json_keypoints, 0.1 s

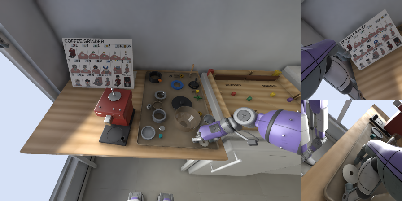R 288 -249 2, 0 0 -100, -8 100 0, 32, tips 16 14 108, 16 79 109, 6 43 74, -10 40 66. L 358 449 409, 8 0 -100, -100 0 -8, 96, tips 15 12 123, 21 -106 124, 4 -106 125, -13 -107 122. Base. Head 1 51. Camera 76 2 580, 63 1 -78, 2 -100 0
{"right": {"points": [288.2, -248.3, 121.8, 290.5, -274.5, 1.8, 286.4, -222.7, 1.7], "thumb": [15.6, 14.3, 108.0], "index": [15.9, 79.1, 108.5], "middle": [6.0, 43.5, 74.0], "ring": [-10.0, 40.0, 66.1]}, "left": {"points": [348.2, 449.1, 528.3, 300.5, 449.3, 403.9, 416.1, 449.0, 413.7], "thumb": [15.0, 12.0, 123.1], "index": [21.1, -105.7, 124.2], "middle": [4.0, -106.2, 125.3], "ring": [-12.5, -106.9, 121.5]}, "base": [0.0, 0.0, 0.000], "head": [0.023, 0.892]}

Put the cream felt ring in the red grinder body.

{"right": {"points": [288.2, -248.2, 120.9, 290.0, -269.5, 1.0, 286.7, -227.5, 0.9], "thumb": [16.6, 22.8, 106.0], "index": [16.9, 70.6, 107.5], "middle": [6.0, 43.5, 74.8], "ring": [-10.0, 39.8, 66.6]}, "left": {"points": [348.8, 448.9, 528.2, 300.8, 449.1, 403.8, 416.4, 448.8, 413.4]}, "base": [0.1, 0.0, 0.000]}
